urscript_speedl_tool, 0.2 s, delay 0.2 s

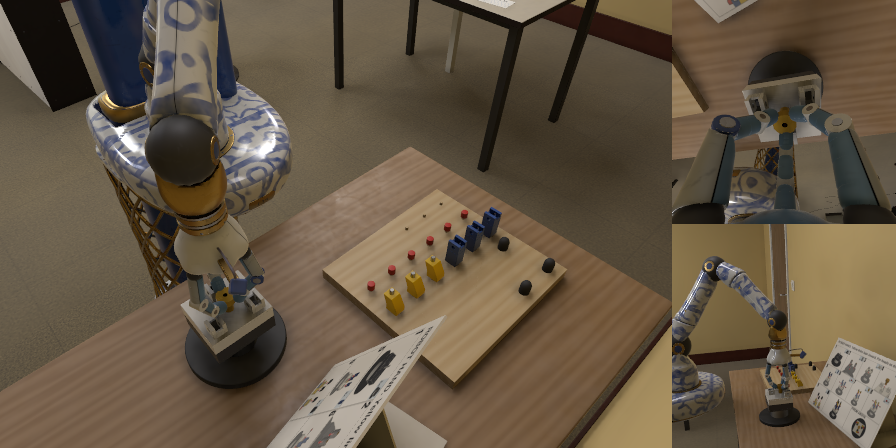R -165 570 430, 1 100 0, -100 1 -2, 19, tips 0 -16 145, 17 6 146, -15 12 146. Base. Camera 704, -1 71 71, 100 2 0

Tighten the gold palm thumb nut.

speedl(in_tool([0.000, 0.000, 0.000, 0.00, 0.00, 0.00]), a=5)
rq_move(214)
set_thumb([0.000, -0.024, 0.009])
set_index([0.031, 0.012, 0.012])
set_middle([-0.029, 0.026, 0.014])
set_base([0.000, 0.000, 0.00])
